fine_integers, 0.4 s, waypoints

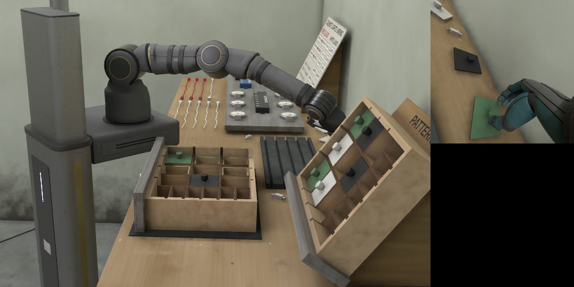R 461 -518 43, 6 -8 -99, 94 -33 8, 30, tips 13 18 104, 18 61 105, 4 61 105. Base. Camera -740 -1425 593, 59 74 -32, 79 -62 1
46123,-51802,4274,24855,17516,23,3043,1295,1763,10428,1756,6075,10510,353,6057,10540,0,0,0

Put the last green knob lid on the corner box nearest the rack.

45812,-51994,2411,25038,17331,-157,3051,1312,1797,10507,1753,6034,10585,355,6063,10536,24,-7,0
